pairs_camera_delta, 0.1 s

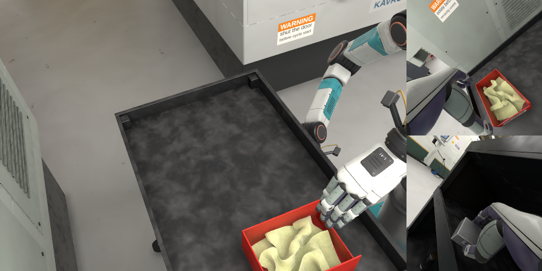R 319 208 1208, -7 93 37, -27 34 -90, 44, tips 14 16 122, 21 75 123, 5 75 123, -12 76 119, -28 70 107. L 263 115 699, 8 66 74, 93 -32 19, 93, tips 15 10 122, 21 -103 119, 4 -105 123, -13 -106 119, -28 -102 98. Camera 1698, -8 -66 -74

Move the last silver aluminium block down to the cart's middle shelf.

R: position x=-39 y=+29 z=-9 rotation rx=+1.0 ry=+5.5 rz=+4.9 grip=-15 thumb thumb_x=+1 thumb_y=+40 thumb_z=-15 index index_x=+0 index_y=-21 index_z=-5 middle middle_x=+0 middle_y=-14 middle_z=-4 ring ring_x=+0 ring_y=-6 ring_z=-1 | L: position x=+3 y=+0 z=-1 rotation rx=+0.0 ry=-0.1 rz=-0.1
